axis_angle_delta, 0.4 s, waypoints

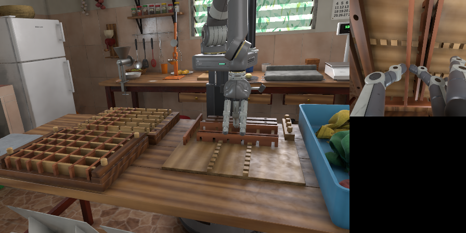R 438 277 75, 0 0 -100, 96 27 0, 3, tips 0 -15 175, 30 108 170, 0 12 177, -30 108 170. Base. Camera 1355 626 418, -78 -55 -30, -56 82 -6

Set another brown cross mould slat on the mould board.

position: 0.9 -3.8 5.7; rotation: -0.02 -0.12 -0.99 5.3; gripper: 0.0; thumb: 0.0 2.0 -1.0; index: 0.0 -0.2 0.1; middle: 0.0 -3.2 -1.7; ring: 0.0 -0.8 0.5
base: 0.0 0.0 0.0
